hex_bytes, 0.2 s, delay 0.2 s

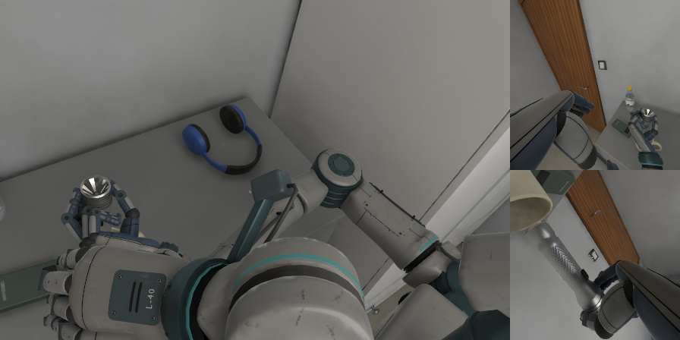R -152 576 407, -42 -33 85, -90 0 -45, 33, tips 16 20 122, 25 68 123, 7 70 122, -8 29 64, -17 31 56. L -55 396 192, -8 89 44, 100 8 2, 93, tips 15 10 122, 21 -103 119, 4 -105 123, -13 -106 119, -28 -102 98. Camera 1781, 13 76 64, 99 -17 0

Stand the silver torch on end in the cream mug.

8ED7F77AE8097BA818CD9800800800800800800800800800800800800800800800800800800800800800000800800800800800800800800800800800800800800800
